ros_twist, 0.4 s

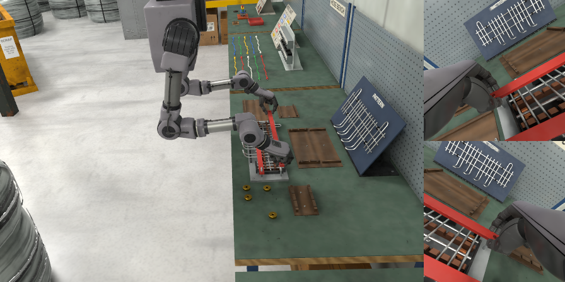R 400 -226 81, 14 14 -98, 99 1 14, 15, tips 15 31 124, 22 62 125, 5 62 125, -12 42 56, -28 40 51. L 398 227 80, 14 -14 -98, -99 0 -14, 15, tips 15 -32 124, 22 -63 125, 5 -62 125, -12 -42 56, -28 -40 52. Base. Camera 214 -1454 955, -6 85 -52, 100 3 -7

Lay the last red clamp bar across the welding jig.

right_twist: {linear: {x: -0.002, y: 0.001, z: -0.018}, angular: {x: 0.00, y: 0.00, z: 0.00}}
right_gripper: {position: 0.001}
right_thumb: {thumb_x: 0.000, thumb_y: 0.000, thumb_z: 0.000}
right_index: {index_x: 0.000, index_y: 0.000, index_z: 0.000}
right_middle: {middle_x: 0.000, middle_y: 0.000, middle_z: 0.000}
right_ring: {ring_x: 0.000, ring_y: 0.000, ring_z: 0.000}
right_little: {little_x: 0.000, little_y: 0.000, little_z: 0.000}
left_twist: {linear: {x: 0.002, y: 0.000, z: -0.018}, angular: {x: 0.00, y: 0.00, z: 0.00}}
left_gripper: {position: 0.000}
left_thumb: {thumb_x: 0.000, thumb_y: 0.000, thumb_z: 0.000}
left_index: {index_x: 0.000, index_y: 0.000, index_z: 0.000}
left_middle: {middle_x: 0.000, middle_y: 0.000, middle_z: 0.000}
left_ring: {ring_x: 0.000, ring_y: 0.000, ring_z: 0.000}
left_little: {little_x: 0.000, little_y: 0.000, little_z: 0.000}
cmd_vel: {linear: {x: 0.000, y: 0.000}, angular: {z: 0.000}}
